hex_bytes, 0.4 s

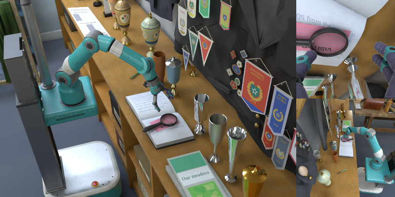R 20 1185 1405, 37 92 -10, 64 -17 75, 78, tips 0 -48 122, 10 45 123, -10 44 123. Camera 2079, -3 63 77, 100 5 0

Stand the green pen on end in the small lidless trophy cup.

C35A097135E59C1BA089680087779480073C76C800748772
